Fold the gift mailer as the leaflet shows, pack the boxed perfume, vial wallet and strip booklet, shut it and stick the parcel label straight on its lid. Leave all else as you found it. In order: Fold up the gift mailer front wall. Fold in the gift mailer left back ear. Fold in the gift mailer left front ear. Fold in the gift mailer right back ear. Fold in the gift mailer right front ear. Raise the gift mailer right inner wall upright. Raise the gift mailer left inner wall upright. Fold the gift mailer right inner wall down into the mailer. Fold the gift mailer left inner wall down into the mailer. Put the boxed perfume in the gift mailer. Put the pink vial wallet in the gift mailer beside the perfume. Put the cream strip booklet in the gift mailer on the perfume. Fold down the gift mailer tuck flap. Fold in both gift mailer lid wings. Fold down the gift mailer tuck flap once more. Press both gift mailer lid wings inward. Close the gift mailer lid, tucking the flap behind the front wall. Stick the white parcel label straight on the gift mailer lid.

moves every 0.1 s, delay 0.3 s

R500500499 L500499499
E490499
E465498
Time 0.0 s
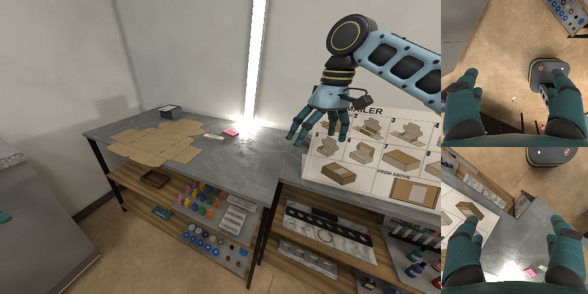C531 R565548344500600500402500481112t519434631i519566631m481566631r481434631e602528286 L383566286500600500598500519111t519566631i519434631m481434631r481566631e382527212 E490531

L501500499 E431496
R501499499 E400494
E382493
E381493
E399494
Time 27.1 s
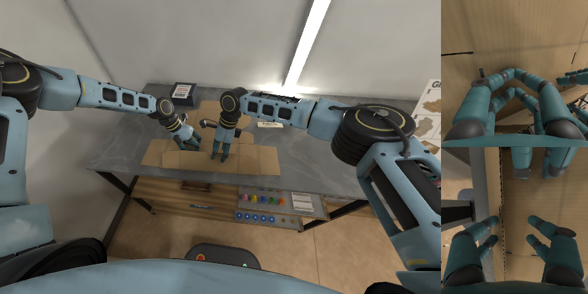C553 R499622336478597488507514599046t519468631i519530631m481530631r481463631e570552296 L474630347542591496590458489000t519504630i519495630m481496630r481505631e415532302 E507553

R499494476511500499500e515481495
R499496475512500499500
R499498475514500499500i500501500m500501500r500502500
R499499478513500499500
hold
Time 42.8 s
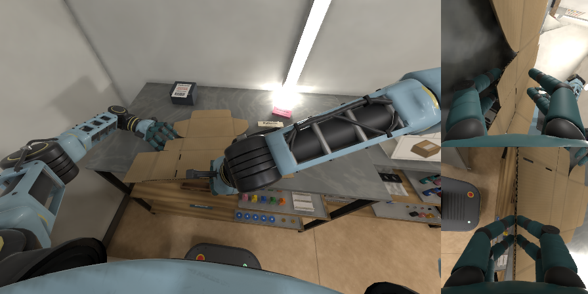C553 R500599297477592533494465594000t519496631i519509631m481507630r481494630e584524287 L450621349591533474538410519039t519528631i519473631m481471631r481529631e403575292 E507553

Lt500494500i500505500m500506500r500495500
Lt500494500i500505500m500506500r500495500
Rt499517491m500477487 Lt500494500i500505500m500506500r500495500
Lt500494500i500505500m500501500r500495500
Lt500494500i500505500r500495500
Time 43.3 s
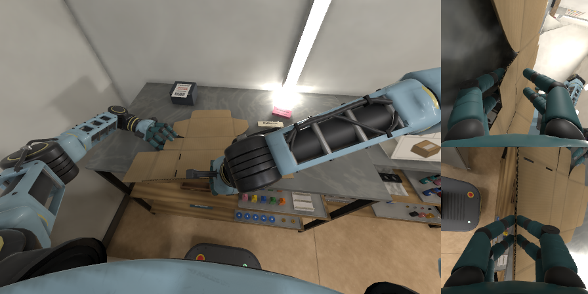C553 R500599297477592533494465594000t519496631i519509631m481507630r481494630e584524287 L450621349591533474538410519023t519519631i519480631m481478632r481522631e403575292 E507553

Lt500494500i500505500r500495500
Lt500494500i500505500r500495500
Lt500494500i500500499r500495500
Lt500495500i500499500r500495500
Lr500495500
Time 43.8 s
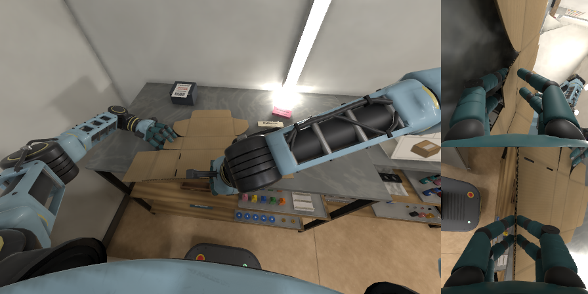C553 R500599297477592533494465594000t519496631i519509631m481507630r481494630e584524287 L450621349591533474538410519006t519509632i519486631m481480632r481514631e403575291 E507553

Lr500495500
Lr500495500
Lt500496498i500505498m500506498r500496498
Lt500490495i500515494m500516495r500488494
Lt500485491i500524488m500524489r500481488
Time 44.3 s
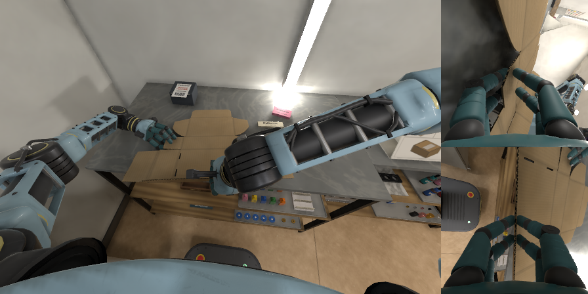C553 R500599297477592533494465593000t519496631i519508631m481507630r481494630e584524287 L450621349591533474538410519003t519504632i519485632m481480632r481508631e403575292 E507553

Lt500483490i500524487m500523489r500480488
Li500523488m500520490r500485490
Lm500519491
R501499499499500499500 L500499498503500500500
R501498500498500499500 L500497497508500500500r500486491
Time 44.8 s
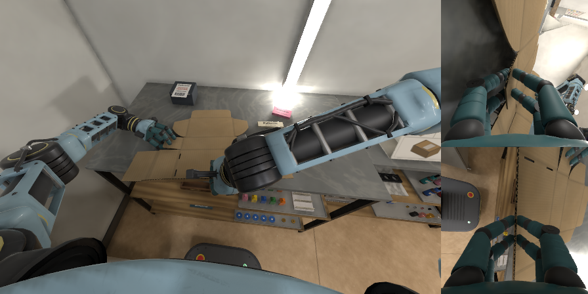C553 R500599297477592533494465593000t519496631i519509631m481507630r481494630e584524287 L450621349591533474538409518000t519502630i519489630m481487630r481500627e403575292 E507553

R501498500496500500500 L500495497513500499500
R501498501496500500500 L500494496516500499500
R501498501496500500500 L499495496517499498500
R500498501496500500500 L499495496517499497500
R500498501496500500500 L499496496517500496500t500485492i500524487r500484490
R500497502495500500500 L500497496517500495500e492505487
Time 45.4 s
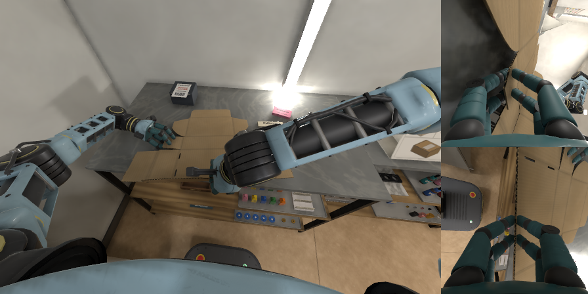C553 R500599297477593529493469595000t519496631i519508631m481507631r481494630e585524287 L450620349591536479537407505000t519501630i519488631m481488630r481501628e398574287 E507553

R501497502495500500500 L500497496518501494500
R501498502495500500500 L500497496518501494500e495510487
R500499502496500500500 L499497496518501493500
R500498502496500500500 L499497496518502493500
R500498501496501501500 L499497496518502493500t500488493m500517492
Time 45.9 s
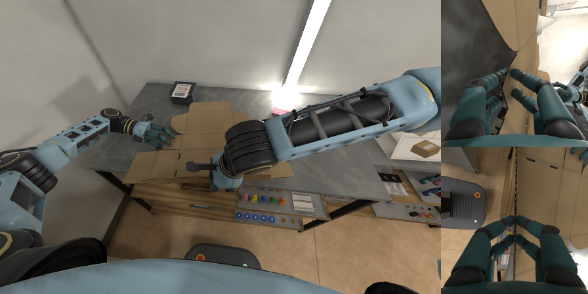C553 R500599298477595523493475596000t519495631i519508631m481507631r481494630e586526287 L450619348593534486532406486000t519500630i519486631m481488630r481501628e394576282 E507553

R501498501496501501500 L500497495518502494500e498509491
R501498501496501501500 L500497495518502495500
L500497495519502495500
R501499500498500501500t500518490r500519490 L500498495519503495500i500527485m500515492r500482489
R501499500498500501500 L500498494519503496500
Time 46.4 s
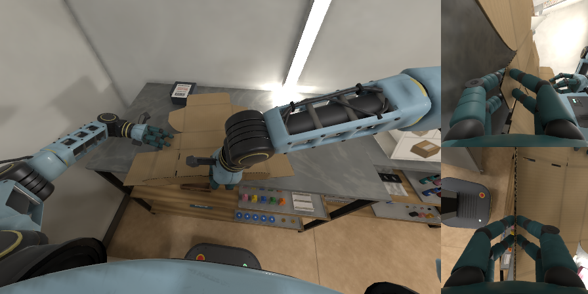C553 R499598299478596518493480598000t518495631i519508631m481507631r481494630e586527288 L450618347596528491523409465000t519499629i519485631m481489630r481503628e392579278 E507553

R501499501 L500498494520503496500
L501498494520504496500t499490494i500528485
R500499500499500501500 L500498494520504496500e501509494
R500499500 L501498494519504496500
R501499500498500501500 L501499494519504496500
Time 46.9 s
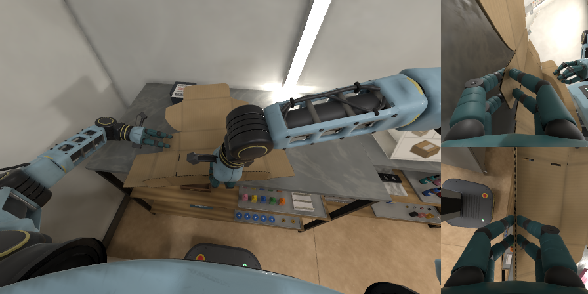C553 R499598299478596515493483598000t519495631i519508631m481507631r481494630e586528288 L449617345597524494517419443000t519499629i519485631m481489630r481503628e391580275 E507553

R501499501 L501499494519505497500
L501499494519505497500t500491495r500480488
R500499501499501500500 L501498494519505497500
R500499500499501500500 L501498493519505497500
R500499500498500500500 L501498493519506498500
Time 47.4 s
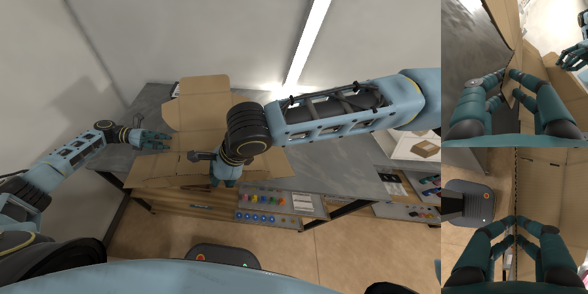C553 R499598300477597513493486599000t519495631i519508631m481507631r481494630e586529288 L449617344598521495510435425000t519498629i519485631m481489630r481503628e391583273 E507553

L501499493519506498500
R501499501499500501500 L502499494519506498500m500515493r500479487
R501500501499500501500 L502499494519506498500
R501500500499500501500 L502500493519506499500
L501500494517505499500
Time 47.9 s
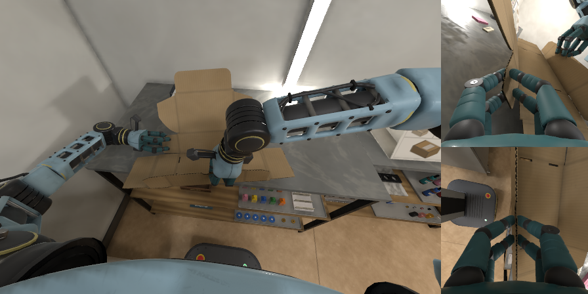C553 R499598300478597510493488599000t519495631i519508631m481507631r481494630e586529288 L449616341598519493503454411000t519499629i519485631m481489629r481503628e391584272 E507553

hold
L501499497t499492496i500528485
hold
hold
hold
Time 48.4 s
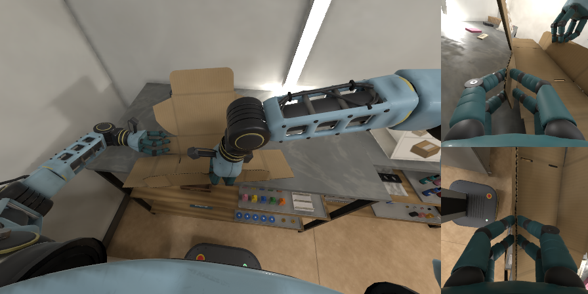C553 R499599300478597509493489599000t519495631i519508631m481507631r481494630e586530288 L449617340598518491496473404000t519499629i519486631m481489630r481503628e391585271 E507553

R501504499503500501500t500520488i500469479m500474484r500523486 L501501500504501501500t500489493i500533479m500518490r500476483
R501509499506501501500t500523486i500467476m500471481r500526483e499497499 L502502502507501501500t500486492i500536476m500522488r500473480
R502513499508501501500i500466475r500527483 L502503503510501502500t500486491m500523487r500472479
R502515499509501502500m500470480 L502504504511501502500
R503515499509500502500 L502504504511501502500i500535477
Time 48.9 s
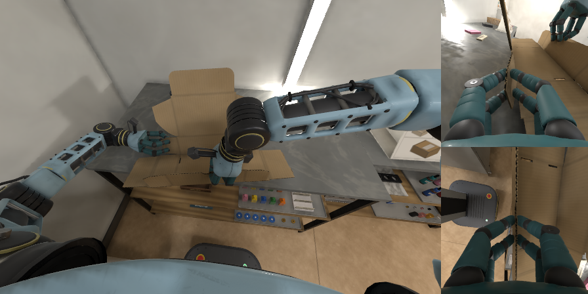C553 R499599301478597510493488599000t519495631i519508631m481507630r481494630e586529288 L449617340598518491496475403000t519499629i519486630m481489629r481502628e392585271 E507553

R503516499510500502500 L503505504511501502500e503500504
R503516499510500502500 L503505504511501502500
R502516499510501502500 L503506504511500502500
R502516499510501502500 L502506504511500502500
R502517499510501502500 L502505503511500502500
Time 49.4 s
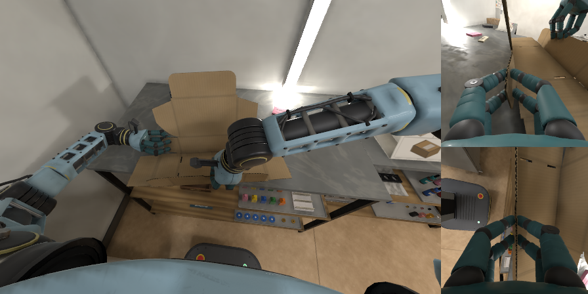C553 R500605301476595522494476597000t519496631i519508631m481507630r481494630e586529289 L450618342597521493495488401000t519499629i519486630m481489629r481502628e393585272 E507553

R502518499510500502500e493505504 L502505503511501502500
R501518499510500502500 L502505503511501502500
R501517499510500501500 L502505503511501502500
R501516499509501501500 L502504503510500501500t499487492r501472478
R501511499507500501500 L502503502508500501500
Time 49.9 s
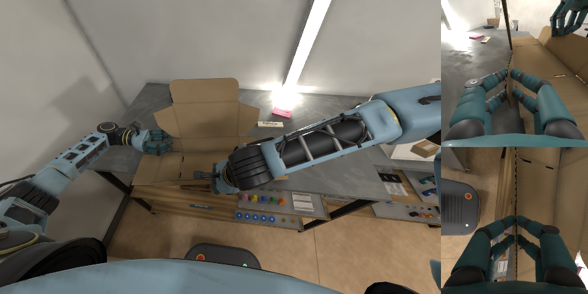C553 R500612301474591534496464593000t519496631i519508631m481507630r481494630e584531290 L451621344597524495495502400000t519499629i519486630m481489629r481502628e393586273 E507553

hold
R501501499502500501500
hold
hold
hold
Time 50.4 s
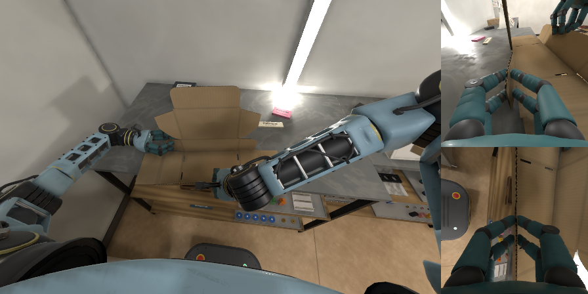C553 R500617302474587542496455589000t519496631i519508631m481507630r481494630e582534292 L451623345597525498495512401000t519499629i519487630m481489630r481502628e394587273 E507553

R501501499502500500500t500512494i500481490m500484492r500514493 L501499498507503501500
R501502499504500500500t500499500i500499500m500501500r500501500 L501499496512505501500
R500503499505501499500t500498500i500502500m500502500r500498500 L501499494517506501500
R500503499505501499500t500496500i500504500m500504500r500496500 L501499493519507501500
R499502499505501499500t500488499i500510499m500510499r500490499 L500499492520507502500t500487493i501536476r501472477
R500503500506501499500t500481499i500518499m500516500r500481500 L500500492520507502500
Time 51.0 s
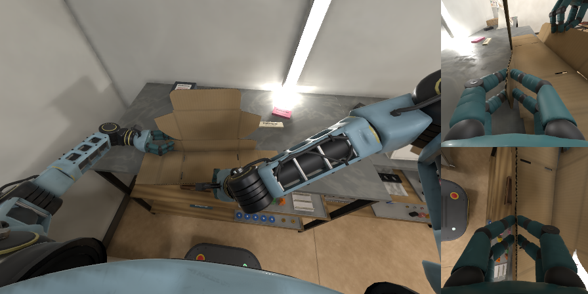C553 R500618302474586544496453588000t519494632i519510631m481509631r481493631e581535292 L451623345596526497492518402000t519499629i519487630m481489630r481502628e394587272 E507553

R499503500506501499500t500486499i500512499m500511500r500486500 L500500493520507503500
R500503499506501499500t500493500i500505500r500492500 L500500493520508503500
R500503499505501499500r500499500 L500500493520508503500
R500503499505501499500 L500500493520507503500m501522488e495496496
R500503499 L501501493520507504500
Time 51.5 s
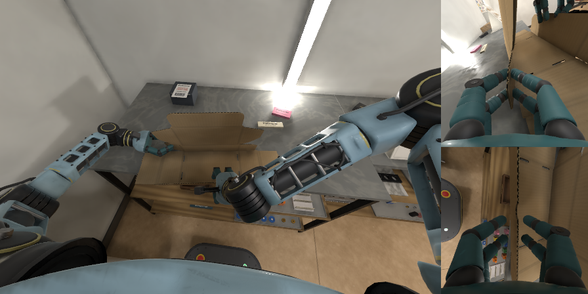C553 R500619302476582551497447585032t519476631i519524631m481523631r481477631e577537294 L451623342595530495482544412000t519500630i519487630m481489629r481502628e393587270 E507553

L501502493520507504500
L501502493520507505500
R501499499501500500500 L501501493520506505500
R501499499 L501501493520506505500
L501502493520506505500
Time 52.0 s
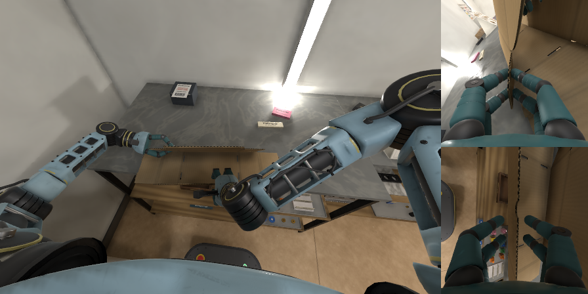C553 R500620302477581555497443582031t519476631i519523631m481523631r481477631e575538294 L451624340593535495473562426000t519500630i519487630m481489630r481502628e391586268 E507553

L501502493520506506500
L500502494519505506500
L500502495515504505500
Lt499487493i501535476m501520489r501471477
L501502498
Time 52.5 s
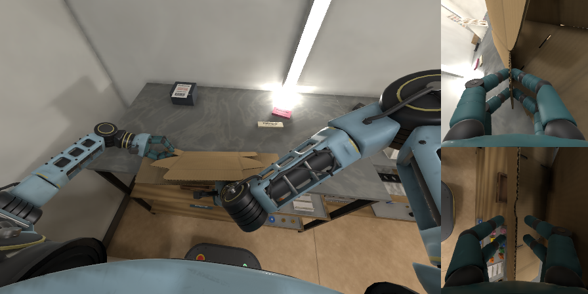C553 R500620302477580555497443582031t519476631i519523631m481523631r481477631e575538294 L451624338591542499464576447000t519500630i519487630m481490629r481503628e388584265 E507553

hold
Lt499490494m501518490r501469475
hold
hold
hold
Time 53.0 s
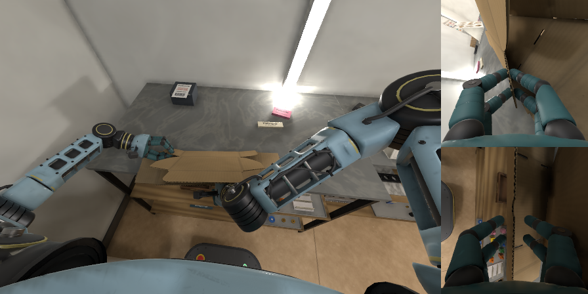C553 R500620303477580555497443582031t519476631i519523631m481523631r481477631e575538295 L451624337590544500461580454000t518498629i519485630m481491629r481504629e387584264 E507553

hold
hold
hold
hold
Lm501518491r501468474
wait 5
Lt500491495m501518491r501468473
hold
hold
hold
Lm501518491r500468472
Lm501518491
hold
hold
Lm501517491
Lm501517491r500467471
Lm501517491
Lm501517491
Lm501517491
Lm501517491
Lm501517491
Lm501517491
Lm501517491
Lm501517491
Li501537477m501517491
Li501537477m501517491
Li501537477m501517491
Li501537477
Li501537477m501517492
Li501537477m501517492
Li501537477m501517492
Li501537477m501517491
Li501537477m501517491
Li501537477m501517491
L501501499501500501500i501537477m501517492
L501500501495499499500i501537477m501517492
L501500503489498497500i501537477m501517492
L501499505484497495500i501537477m501517491
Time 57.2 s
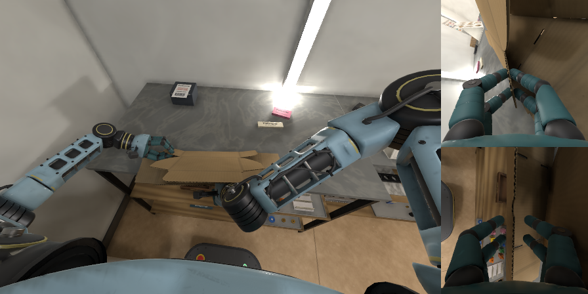C553 R500620303477580555497443582031t519476631i519523631m481523631r481477631e575538295 L451625337589545500460580454000t519498629i519485630m481491629r481504629e387584264 E507553

L500498506482496494500i501536477m501517491
L501497505481494494500t499488493i501535476m501518491r500468471
L500497505480493495500i501534477m501520490
R501500499499500500500 L501497504479493495500
R501500499498500500500 L501497505479493495500t500486493m501521490r500470473
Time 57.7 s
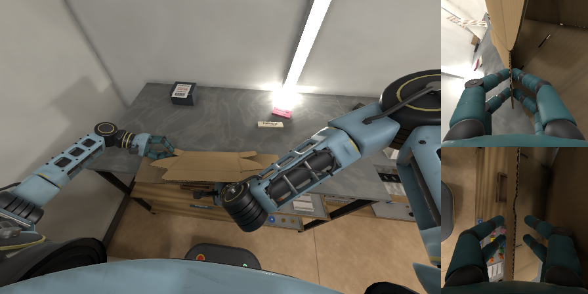C553 R500620302477580555497443582031t519476631i519523631m481523631r481477631e575538294 L451624339592538496468571438000t518501630i519488629m481488630r481501627e390586267 E507553

R501500500496501500500 L501498504479492495500e504501507
R500500499494501500500 L501498505480492496500
R500500499493501500500e504495498 L501498504480491497500
R501500499492500500500 L501497504480491497500
R501500500492500500500 L501497504479490498500
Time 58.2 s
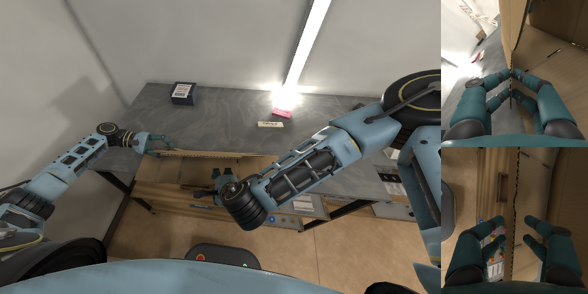C553 R500620302478582553498446584031t519476631i519523631m481523631r481477631e576538294 L451623341595531496479552417000t518502631i519489629m481488630r481501627e392587270 E507553

R500499500492500500500 L501498504480490498500
R500499500492501500500 L501499504480489498500
R500499499492501500500 L501500504480489499500t500485492i501533478m501522489r500471474
R500500499492501500500 L501500504480489500500
R501500499492500500500 L501499504480489500500
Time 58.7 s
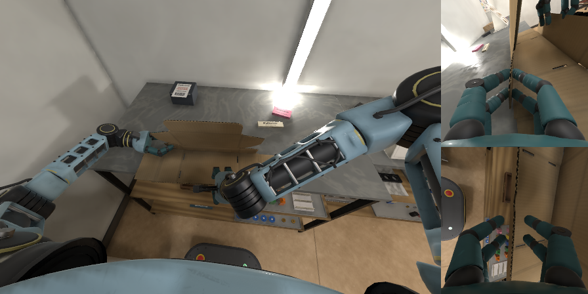C553 R500620302478587545498454589031t519476631i519523631m481523631r481477631e578536293 L451622343596527499491531405000t518502631i519489629m481488630r481500627e392587270 E507553

R500500499492500500500 L501499504480490501500m501523488r500472475
R500499499492500500500 L501499504480492501500
L500499503485495501500
hold
R501500499
